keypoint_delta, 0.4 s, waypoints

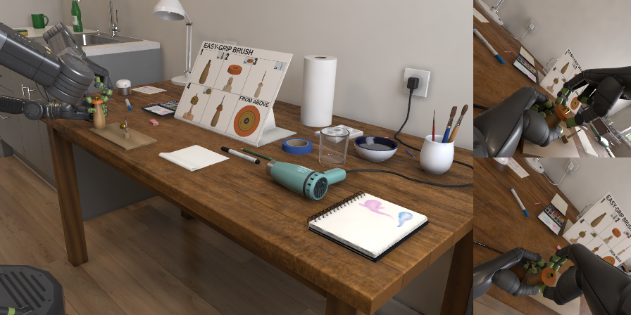R -458 367 1428, 2 99 -11, 74 6 67, 33, tips 15 22 125, 24 70 125, 6 70 125, -10 43 57, -22 42 52. L -456 403 1429, 80 2 -59, -59 0 -80, 23, tips 16 -24 124, 21 -61 125, 4 -64 125, -12 -66 121, -28 -61 109. Base. Camera 476, 0 37 93, 100 0 0

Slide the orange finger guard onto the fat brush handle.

R504492498494500494506500506t500495500i500506500m500506500r500499501l500499502 L499501500510500513491500489t498490498i500504499m500503499r500500500l500500500 B500500500
